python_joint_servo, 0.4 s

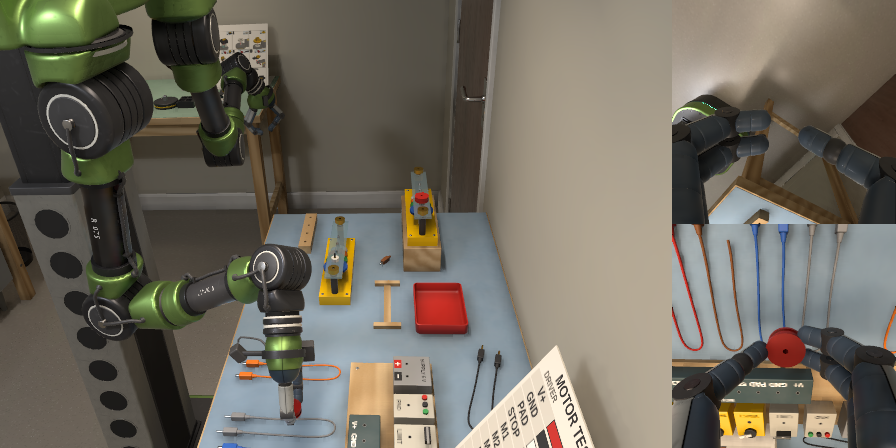R joints 12 -16 133 -39 -100 -121, 337 -346 110, -1 -2 -100, -10 99 -2, 25, tips 0 -22 145, 12 20 146, -12 20 146. L joints 95 23 94 35 -95 127, 100 759 142, 0 0 -100, 85 53 0, 22, tips 0 20 130, 12 -19 130, -12 -19 131. Torso joints 596. Base. Camera 499 -1005 851, -9 85 -51, 100 7 -5
right.servo_j([0.208, -0.272, 2.324, -0.689, -1.753, -2.118])
right.gripper.move(0.025)
right.move_thumb(0.000, -0.022, 0.145)
right.move_index(0.012, 0.020, 0.146)
right.move_middle(-0.012, 0.020, 0.146)
left.servo_j([1.652, 0.394, 1.641, 0.611, -1.652, 2.219])
left.gripper.move(0.022)
left.move_thumb(0.000, 0.020, 0.130)
left.move_index(0.012, -0.019, 0.130)
left.move_middle(-0.012, -0.019, 0.131)
torso.move(0.596)
base.move(0.000, 0.000, 0.000)

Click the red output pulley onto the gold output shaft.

right.servo_j([0.027, -0.281, 2.346, -0.695, -1.781, -2.104])
right.gripper.move(0.011)
right.move_thumb(0.000, -0.015, 0.143)
right.move_index(0.012, 0.016, 0.145)
right.move_middle(-0.012, 0.014, 0.145)
